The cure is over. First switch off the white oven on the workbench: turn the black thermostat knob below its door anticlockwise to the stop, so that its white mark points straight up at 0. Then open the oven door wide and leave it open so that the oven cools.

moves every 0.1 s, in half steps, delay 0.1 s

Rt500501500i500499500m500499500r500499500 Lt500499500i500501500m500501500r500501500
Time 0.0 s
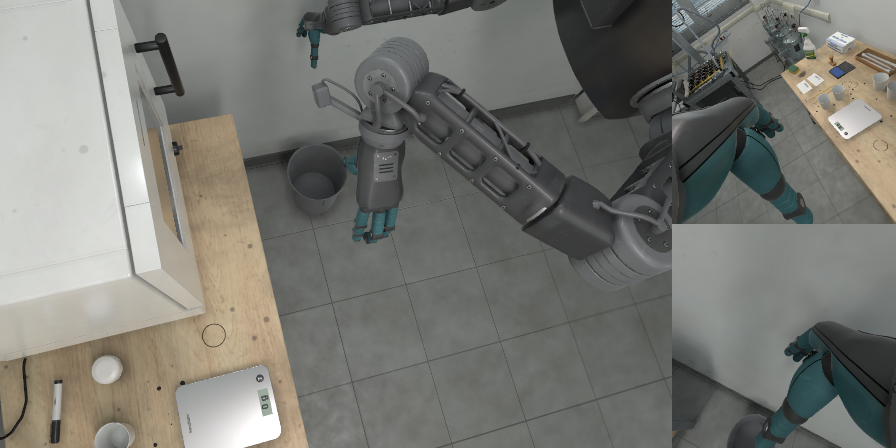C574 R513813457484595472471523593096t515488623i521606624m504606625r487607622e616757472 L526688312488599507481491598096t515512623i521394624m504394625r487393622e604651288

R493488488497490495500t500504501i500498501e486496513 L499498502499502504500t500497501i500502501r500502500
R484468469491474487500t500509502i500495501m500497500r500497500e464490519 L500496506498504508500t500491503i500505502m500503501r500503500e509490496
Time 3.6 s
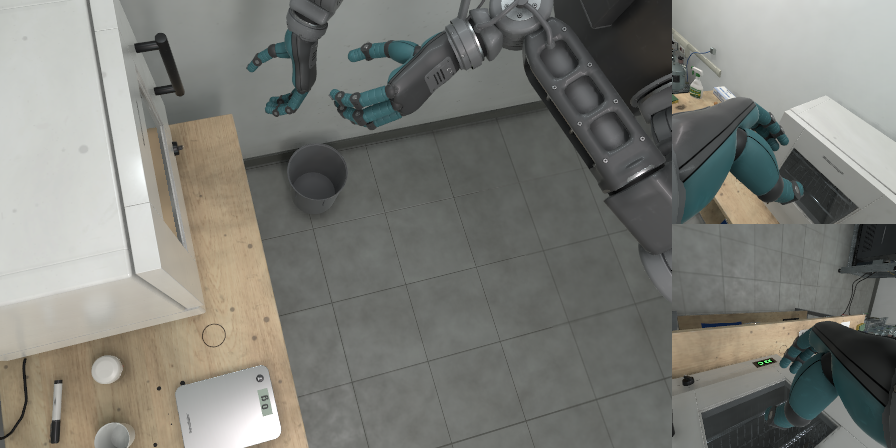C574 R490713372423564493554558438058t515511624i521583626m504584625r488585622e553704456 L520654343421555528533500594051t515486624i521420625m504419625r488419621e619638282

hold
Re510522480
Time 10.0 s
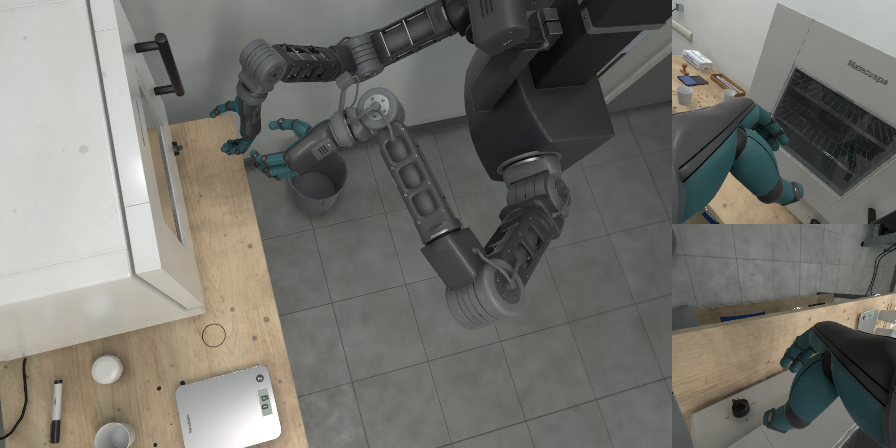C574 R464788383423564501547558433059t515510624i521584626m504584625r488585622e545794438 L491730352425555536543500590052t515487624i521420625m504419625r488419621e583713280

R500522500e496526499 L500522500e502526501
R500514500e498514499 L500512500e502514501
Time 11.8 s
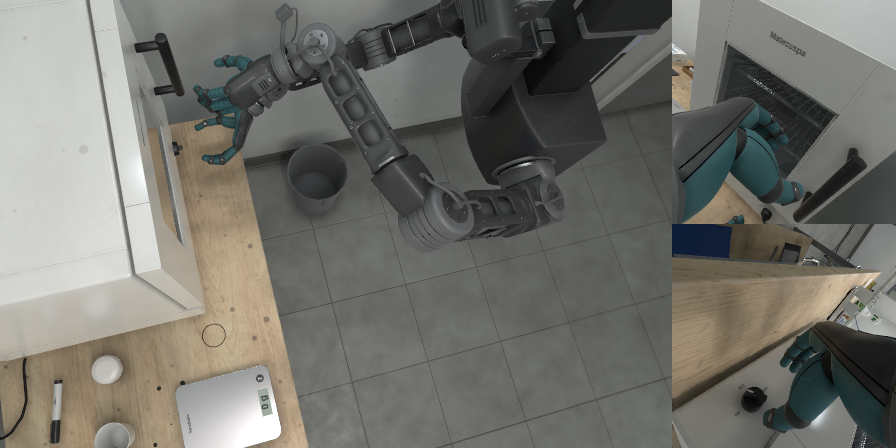C574 R448812385404512477526539412059t515510624i521584626m504584625r488585622e560818463 L463724383425554539546500589052t515487624i521420625m504419625r488419621e563714315

R445512496e469470494 L459510528
R474502495497500503500 L483508510
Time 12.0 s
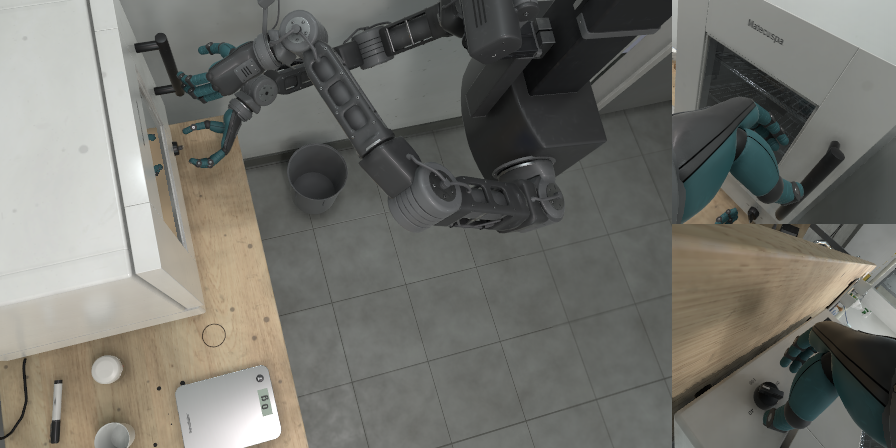C574 R438816385403501475523535409059t515510624i521584626m504584625r488585622e555814463 L454726390425554539546500589052t515487624i521420625m504419625r488419621e559716325

hold
hold
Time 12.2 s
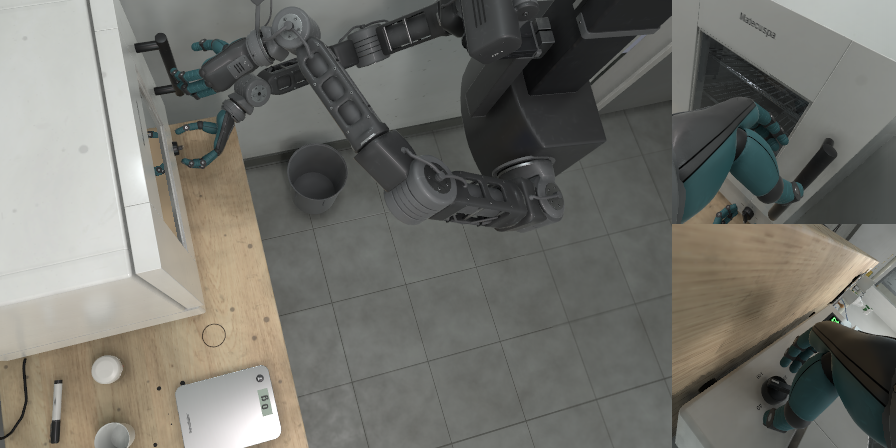C574 R437816384403500475523534409059t515510624i521584626m504584625r488585622e554813462 L453726390425554539546500589052t515487624i521420625m504419625r488419621e559717326

hold
hold
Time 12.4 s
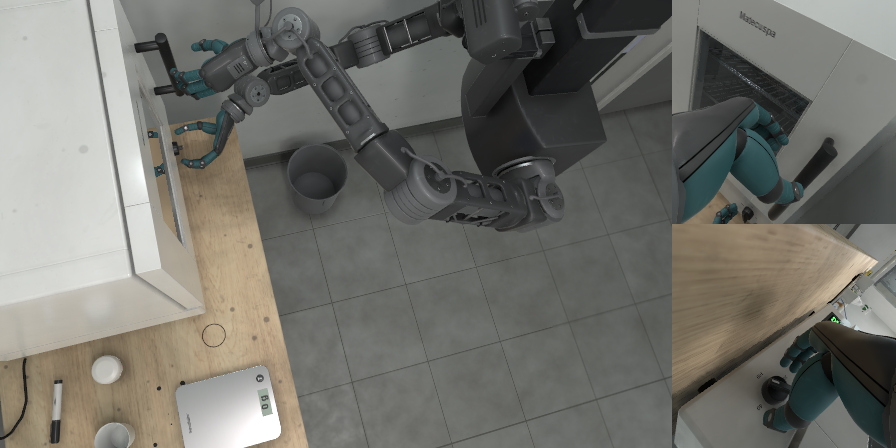C574 R437816384403500475523534409059t515510624i521584626m504584625r488585622e554813462 L453727390425553539546500589052t515487624i521420625m504419625r488419621e559717326

R495500497t500504500i500499500m500499500r500497500
R489502495t500510500i500495500m500497500r500494500e488486499
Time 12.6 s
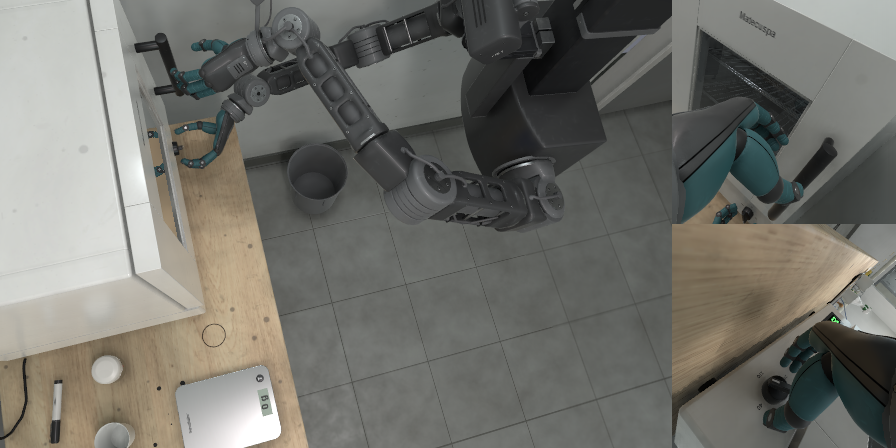C574 R437816384403500475523534409059t515510624i521584626m504584625r488585622e554813462 L453727390425553539546500589052t515487624i521420625m504419625r488419621e559717326

R485502496t500506500m500495500r500495500
R488500499i500495500m500495500r500496500
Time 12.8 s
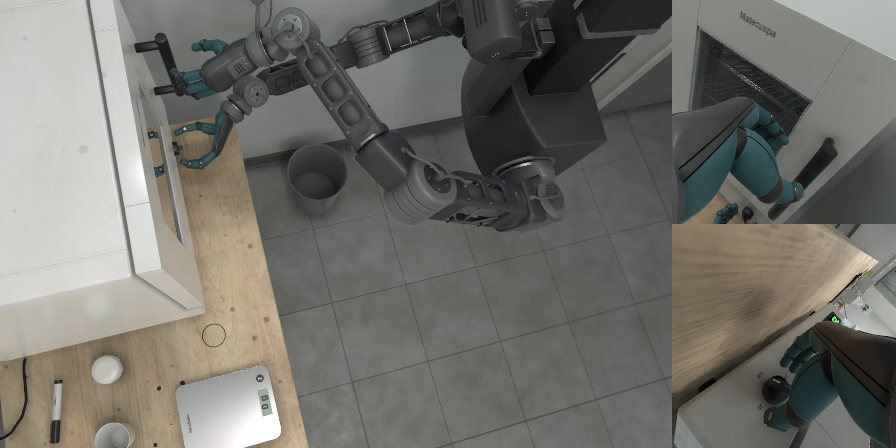C574 R436816384403500475523534409055t515513624i521582626m504583625r488582622e553812461 L453727390425553539546500589052t515487624i521420625m504419625r488419621e559717326

R494500498t500503500m500498500
Rt500512498i500494499m500497499
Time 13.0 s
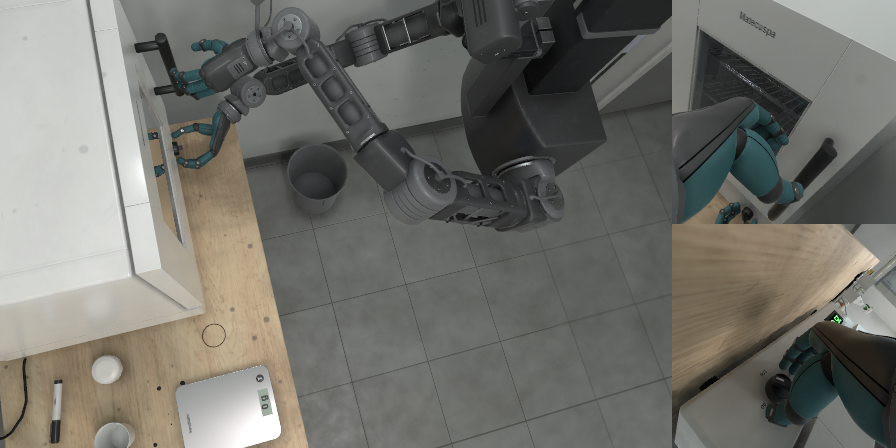C574 R434816384403500475523534409048t515516624i521579626m504580625r488579622e552811461 L453726390425553539546500589052t515487624i521420625m504419625r488419621e559717326

Rt500499500i500499500m500499500
Rt500502500i500495500m500494500r500494500
